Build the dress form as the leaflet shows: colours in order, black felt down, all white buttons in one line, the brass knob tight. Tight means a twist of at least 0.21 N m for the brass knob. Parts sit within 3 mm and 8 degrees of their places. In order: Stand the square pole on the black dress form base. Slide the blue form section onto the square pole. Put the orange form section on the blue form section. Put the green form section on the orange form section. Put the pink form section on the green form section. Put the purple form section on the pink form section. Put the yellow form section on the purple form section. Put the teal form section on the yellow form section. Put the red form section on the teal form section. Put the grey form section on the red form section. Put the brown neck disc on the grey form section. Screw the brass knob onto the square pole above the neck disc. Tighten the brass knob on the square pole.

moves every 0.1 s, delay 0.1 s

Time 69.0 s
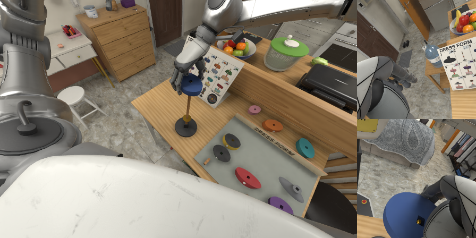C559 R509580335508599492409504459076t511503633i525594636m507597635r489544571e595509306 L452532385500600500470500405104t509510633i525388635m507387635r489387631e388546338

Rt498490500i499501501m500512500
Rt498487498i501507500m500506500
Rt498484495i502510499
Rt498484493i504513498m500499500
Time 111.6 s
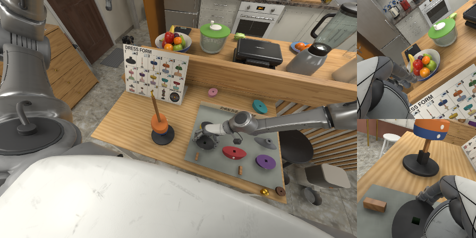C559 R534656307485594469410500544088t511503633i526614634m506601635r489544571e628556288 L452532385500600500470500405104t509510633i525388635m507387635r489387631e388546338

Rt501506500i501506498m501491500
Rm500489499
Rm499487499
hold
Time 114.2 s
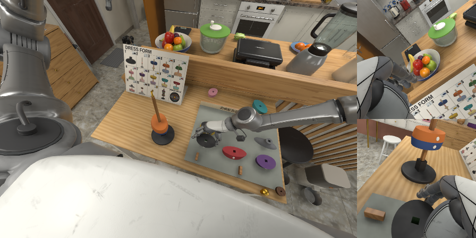C559 R534648307485594469410500544090t511504633i527621632m507599636r489544571e628549288 L452532385500600500470500405104t509510633i525388635m507387635r489387631e388546338

hold
Ri500506497m500493499
Rm500489499
Ri500506497m500487499
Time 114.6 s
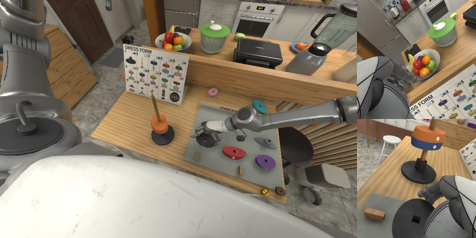C559 R534648307485594469410500544092t511506633i526626629m506602634r489544571e628549289 L452532385500600500470500405104t509510633i525388635m507387635r489387631e388546338

hold
hold
Rm500497501
Rm500494502
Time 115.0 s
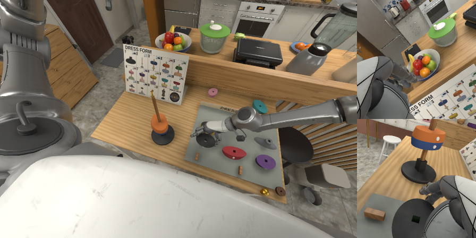C559 R534648307485594469410500544088t512508633i526629627m506594634r489544571e628549289 L452532385500600500470500405104t509510633i525388635m507387635r489387631e388546338

Rm500503501
Rm500502500
hold
Ri499489505
Ri500487506
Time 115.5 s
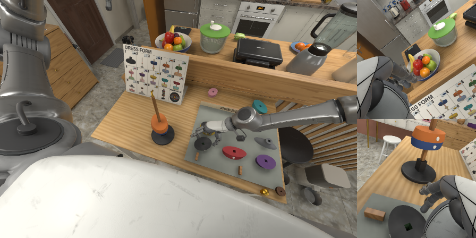C559 R534648307485594469410500544088t512509633i526629627m507597635r489544571e628549289 L452532385500600500470500405104t509510633i525388635m507387635r489387631e388546338

hold
hold
hold
hold
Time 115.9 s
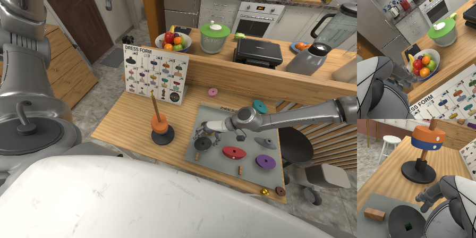C559 R534648307485594469410500544080t512509633i526612635m507598635r489544571e628549289 L452532385500600500470500405104t509510633i525388635m507387635r489387631e388546338

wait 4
R501487499500501500500
R500476498500503500500
R499474498500508500500
R498479498500514500500
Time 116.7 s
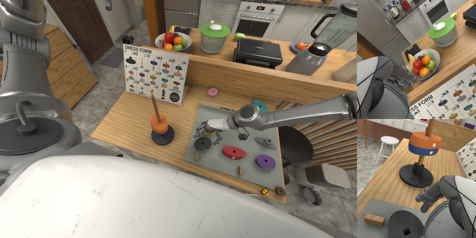C559 R534641306483594470413500550080t512509633i526612635m507598635r489544571e629541288 L452532385500600500470500405104t509510633i525388635m507387635r489387631e388546338

R498488498500517500500
R499496498500518500500
R499499497500518500500
R499499497500518500500e494495505
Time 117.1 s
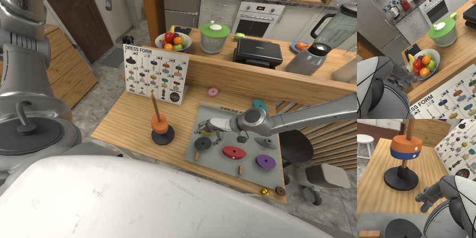C559 R533638306476594476429500571080t512509633i526612635m506598635r489544571e629536288 L452532385500600500470500405104t509510633i525388635m507387635r489387631e388546338

R498499497500518500500
R497498497501518500500
R497498497501518500500
R499499496500518500500e502511500
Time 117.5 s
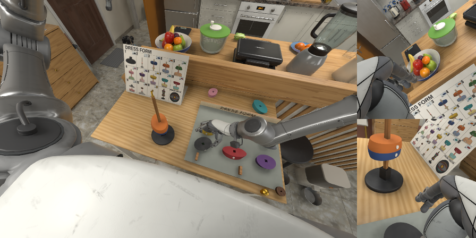C559 R531637306470594483451500587080t512509633i526612635m506598635r489544571e626535290 L452532385500600500470500405104t509510633i525388635m507387635r489387631e388546338

R500499496500515500500e502514498
R500499497501512499500e503514498
R499500498501509499500
R499500498500506500500e504510498
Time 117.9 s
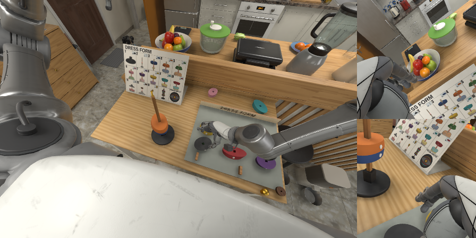C559 R531637306468594489469500595080t512509633i526612635m506598635r489544571e627540290 L452532385500600500470500405104t509510633i525388635m507387635r489387631e388546338

R499499498500503500500
R500499499501502500500
hold
hold
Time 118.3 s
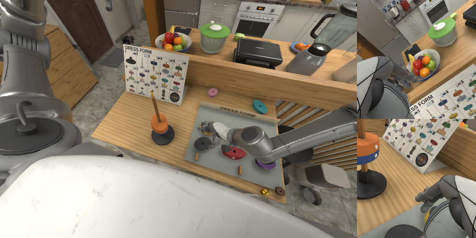C559 R531637306467594491473500596080t512509633i526612635m506598635r489544571e628543289 L452532385500600500470500405104t509510633i525388635m507387635r489387631e388546338

R501510499t499492501i500492501m500503500
R501521500500499500500t498489500i500494500m500506500
R500527499e505533492
R500529498e506537489
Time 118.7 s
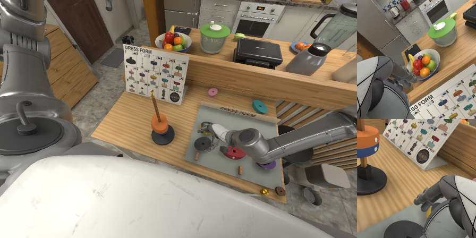C559 R531645306467594490472500596088t510499634i526605636m507603635r489544571e629551288 L452533385500600500470500405104t509510633i525388635m507387635r489387631e388546338

R501525498i500499499e502527494
R500519499
R500514499
R500510499
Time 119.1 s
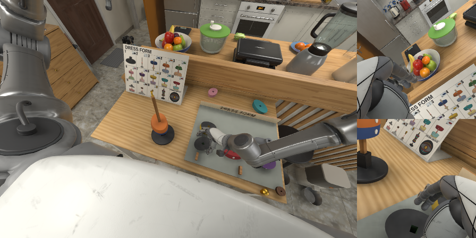C559 R531654306467594490472500596089t510498634i526604635m507603635r489544571e629561286 L452532385500600500470500405104t509510633i525388635m507387635r489387631e388546338

R501506499
R501503499
hold
hold
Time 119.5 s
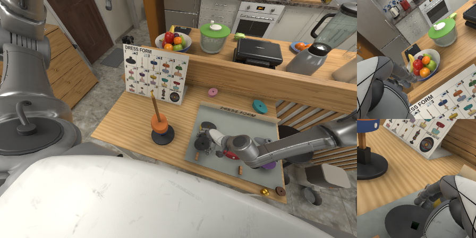C559 R531656306467594490472500596089t510498634i526604635m507603635r489544571e629562285 L452532385500600500470500405104t509510633i525388635m507387635r489387631e388546338

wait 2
Rt501509500i499493500m500493500
Rt503516501i499486501m500487500
Ri500486501m500487500
Ri500490500m500490500
Rt501506500i500492500
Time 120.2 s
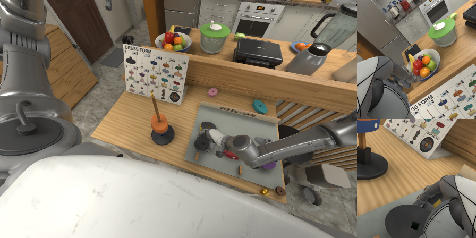C559 R531656306467594490472500596065t512511634i525592636m506591636r489544571e629562285 L452532385500600500470500405104t509510633i525388635m507387635r489387631e388546338

Rt502510499i499490499m500496500
Ri499489499m500495499
Ri499488499m500494499
Ri499488498m500493498
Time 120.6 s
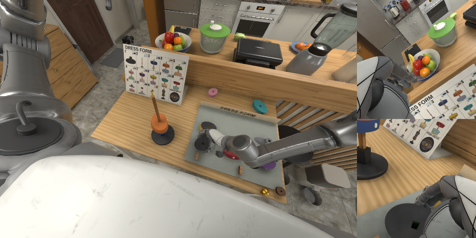C559 R531656306467594490472500596060t512511634i525588635m506587635r489544571e629562285 L452532385500600500470500405104t509510633i525388635m507387635r489387631e388546338

Ri499488499m500494499
hold
hold
hold
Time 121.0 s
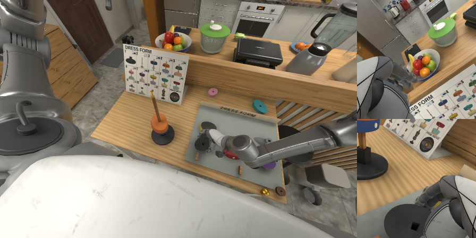C559 R531656306467594490472500596060t512509634i525585635m506585635r489544571e629562285 L452532385500600500470500405104t509510633i525388635m507387635r489387631e388546338

Lr500509501
Lr499540495
Li501500500r500566467
Lr500555446
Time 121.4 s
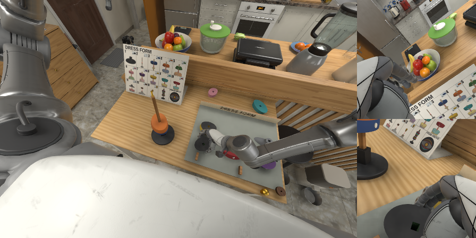C559 R531656306467594490472500596060t512509634i525585635m506584635r489544571e629562285 L452532385500600500470500405104t509510633i525388635m507387635r488415630e388546338

Lr502527452
Lr501505475
Lr501500491
Lr500499495
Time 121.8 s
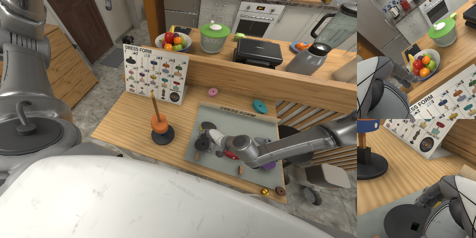C559 R531656306467594490472500596060t512509634i525584635m506584635r489544571e629562285 L452532385500600500470500405104t509510633i526388635m507387635r489457576e388546338

R500493499 Lt501495501i500504501m500503500
R500481499 Lt501491501i500508501m500507500r500500498
R501466500500500501500e504469502 L501500498t502489500i500510500m500510500
R502453501499500502500e506455500 L503501497499501499500t502490500i500510500m500511500e497497500
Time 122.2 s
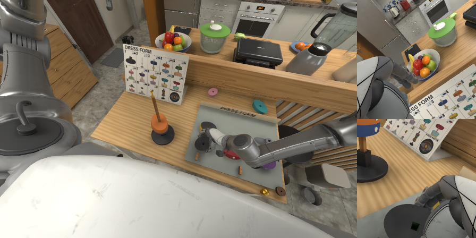C559 R531650306467594490472500596059t512509634i525584635m507584635r489544571e630556286 L452532385500600500470500405093t510503634i526394636m506392635r489456572e388546338

R502453502496502505500e509457494 L508505496496502497500t502491500i500509500m500511500e494495497
R501463503492504509500e506477494 L514510493493503495500t502491500i500510500m500511500e492492494
R502474505489505513500e506487492 L520514492491505493500t502490500i500510500m500511500e491491493
R504480507488505514500e516491477 L523516494490506492500t502490500i500510500m500511500e494491495
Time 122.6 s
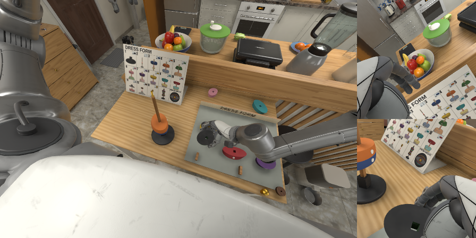C559 R531633307457589485476505597059t512509634i525584635m507584635r489544571e634541282 L456535383505600492467494406068t512491634i526407636m506407635r489457571e384542335

R505483508488505514500e517499475 L523517495490506492500t500495500i500501500m500503500e495493496
R504485506489506514500e514503478 L523517493490505492500t501481498i499508499m500509498r500500497e498500499
R503486505489506514500 L522516491490505492500t500501500i500502500m500502500r499500500
R503486504489506514500 L522516490490505492500t500497500i500504500m500503500r500500501
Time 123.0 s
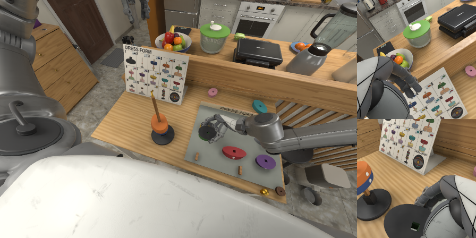C559 R531626310439575474481518597059t512509634i525584635m507584635r489544571e640542272 L466544380515596476458484411044t514477633i525416635m506417634r489457570e383542334

R503486504489506514500 L522516491490505492500t499507501i500499500m500498501
R502486504489506514500 L521516492490505492500
R502486505488506514500 L522516492490505492500i500499500
R501486505488505514500 L521517492490505492500
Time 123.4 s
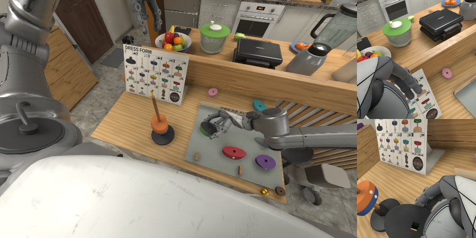C559 R531619312422555469484531594059t512509634i525584635m507584635r489544571e643545266 L476551376523589460449476418050t513482634i525416635m506416635r489457572e387550337

R501486505489505514500 L522517492490505492500
R502488505489506514500 L522517490490505492500
R502489504489506514500 L524518487491505492500
R502491503489506513500 L524519484491505492500
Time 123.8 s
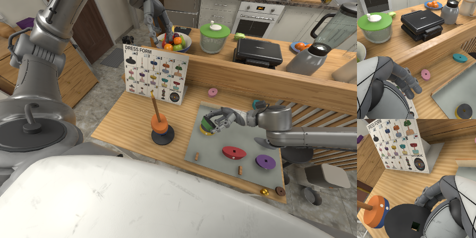C559 R532612315411532468484544588059t512509634i525584635m507584635r489544571e645549261 L486558372529579445439471426051t513483634i525415636m506416635r489457572e391559339

R501492503489506513500 L524519483490505492500
R501493503489506514500 L525520482490506492500
R501493503488506514500e501512495 L526520482490506493500
R501493503488506514500e500510497 L525520482490505493500
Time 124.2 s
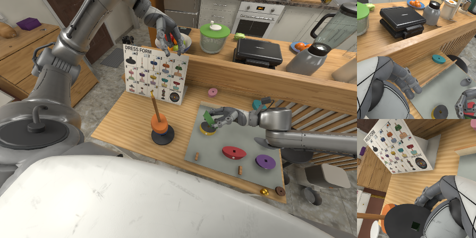C559 R532608317404508472481555581059t512509634i525584635m507584635r489544571e646555258 L497567365532566432430468436051t513483634i525415636m506416635r489457572e397569341

R500492503489506514500 L525519483490504492500
R499492503489506514500 L525519482490505492500
R499492503489506514500 L525520481490505492500
R500493503489506514500e498510500 L525522481490505492500
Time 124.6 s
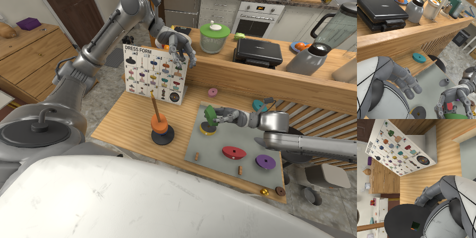C559 R532604319403483481475564573059t512509634i525584635m507584635r489544571e646561255 L508575357532551420422467447051t513483634i525415636m506416635r489457572e404581340

R499493502489505514500e499509499 L525522482490505492500
R498493502488505513500 L525520482490505493500
R499493502489505512500 L524518483491504493500
R499494501492505510500 L520515484492503494500
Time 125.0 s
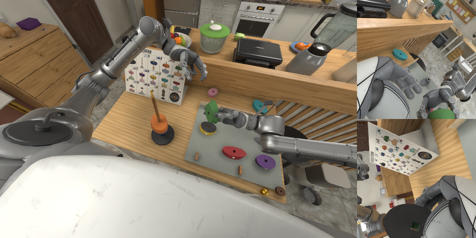C559 R532600321408462494466570563059t512509634i525584635m507584635r489544571e646566253 L519584349531535411414469458051t513483634i525415636m506416635r489457572e412593338

R499495501494504508500 L514511488494503496500
R499496500495502505500 L509507491496502497500
R499497500497501503500 L505504494498501498500
R499498500499501502500 L502503497
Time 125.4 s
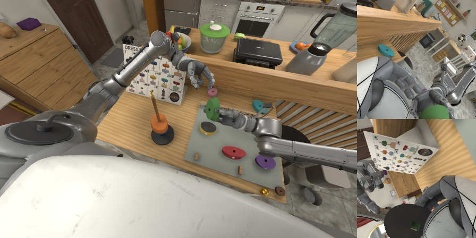C559 R532598323412452502462572559059t512509634i525584635m507584635r489544571e645569252 L525588344529525408411471464051t513483634i525415636m506416635r489457572e416599336

R499498499499501501500
L500499499500500500500
R499499499
hold
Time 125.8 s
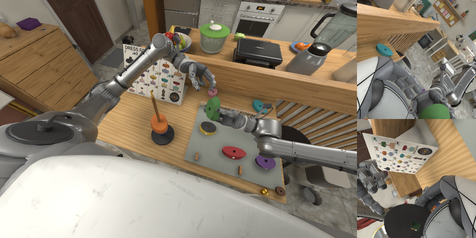C559 R532598323413451503461572558059t512509634i525584635m507584635r489544571e645570251 L526589344529525407411472465051t513483634i525415636m506416635r489457572e417599336

hold
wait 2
R497499499 L498499498
hold
L499499498
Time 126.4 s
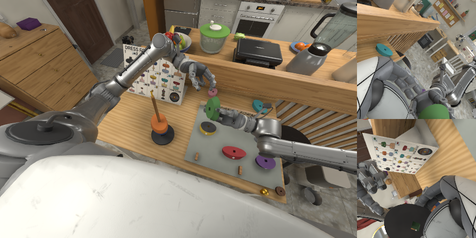C559 R532598323413451503461572558059t512509634i525584635m507584635r489544571e645571251 L526588344529525408411472465051t513483634i525415636m506416635r489457572e417599336

hold
hold
L504501492499502498500
L508503484499505497500
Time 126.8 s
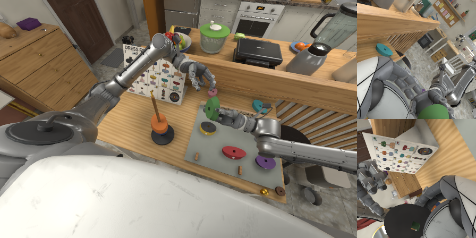C559 R532598323413451503462572558059t512509634i525584635m507584635r489544571e645571251 L526589342528524407410472466051t513483634i525415636m506416635r489457572e417600336

L509505477499505497500
L508506475499503498500
L505506478
L503503483
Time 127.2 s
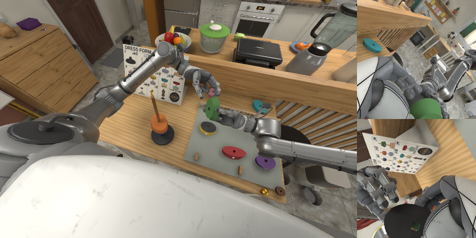C559 R532598323413451503461572558059t512509634i525584635m507584635r489544571e645571251 L530591333524522405408475471051t513483634i525415636m506416635r489457572e419604333

L501502488
L501501491
L500501494
L500500496
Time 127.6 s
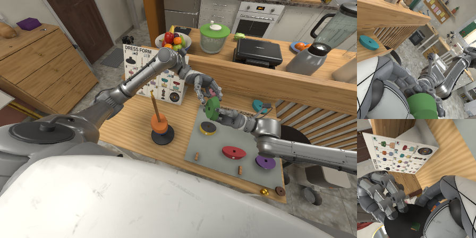C559 R532598323413451503462572558059t512509634i525584635m507584635r489544571e645571251 L531592329524522405408475471051t513483634i525415636m506416635r489457572e419605332

hold
hold
hold
Lt503483500i500508500m500508501
Li502507501m501507502
